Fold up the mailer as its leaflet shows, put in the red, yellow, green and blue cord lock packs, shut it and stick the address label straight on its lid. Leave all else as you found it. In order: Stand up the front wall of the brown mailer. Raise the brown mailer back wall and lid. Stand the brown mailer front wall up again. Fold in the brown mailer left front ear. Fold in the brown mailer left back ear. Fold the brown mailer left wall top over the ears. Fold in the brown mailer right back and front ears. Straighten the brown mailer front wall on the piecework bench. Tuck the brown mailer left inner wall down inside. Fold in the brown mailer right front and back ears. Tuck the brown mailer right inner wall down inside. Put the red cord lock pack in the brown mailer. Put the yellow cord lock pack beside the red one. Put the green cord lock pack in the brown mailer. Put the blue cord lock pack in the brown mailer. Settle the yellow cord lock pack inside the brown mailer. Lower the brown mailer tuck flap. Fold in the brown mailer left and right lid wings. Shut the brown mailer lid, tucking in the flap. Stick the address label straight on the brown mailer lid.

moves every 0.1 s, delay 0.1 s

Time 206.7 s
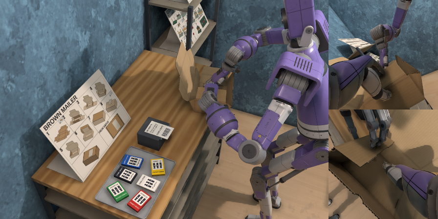C543 R579804614530595499405530500026t555604574i527644597m505646610r482645597e637757672 L562788582508588546483547413056t515488625i521419625m504415626r487418622e590771479

R503488507m498503497 Lm500506500
R504485508500501499500m499505495 Li500499501m500507500
R503483511500501502500m500505495
R502483514500502504500 Lm500507499
R501483517500503505500 Li500501499m500508499
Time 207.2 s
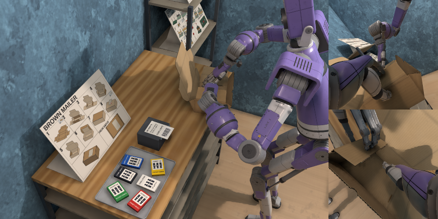C543 R580798618530595499405530501029t555604574i527644597m503652603r482645597e639754675 L562788583508588546483547413056t515488625i521418626m504416626r487418622e590771479

R500482520501503507500
R499482522501504508500m501500500
R497484522501504508500 Lm500507499
R496486522501504508500
R494488522501505508500
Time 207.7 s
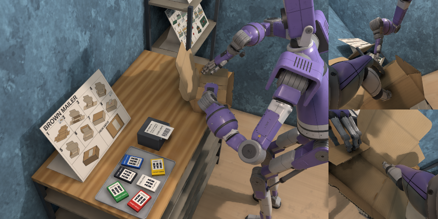C543 R579787630515599498401515508030t555604574i527644597m504653602r482645597e648748681 L562788583508588546483547413054t515488625i521419625m504418625r487418622e590771479

R492490524501506509500
R491492524501507509500 Lm501506500
R493494519501506507500
R496497510501503504500
hold
